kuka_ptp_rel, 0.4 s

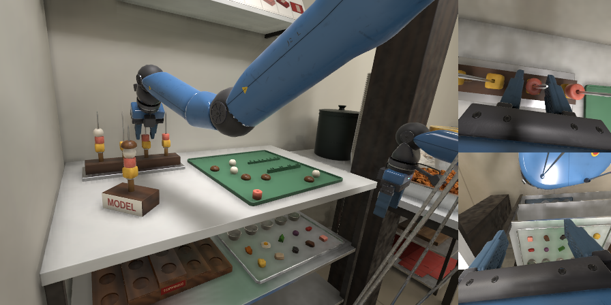R joints 5 -44 141 0 -94 -5, 192 -224 816, 7 0 -100, 0 100 0, 94. L joints 9 44 63 11 -74 162, 794 292 964, 57 -9 -82, -15 -99 0, 37. Torso joints 657. Camera -2 560 1129, 75 -61 -26, -62 -78 6

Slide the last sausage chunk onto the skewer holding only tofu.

L: PTP_REL {A1 0.69, A2 -4.10, A3 9.77, A4 0.14, A5 -5.68, A6 0.45}
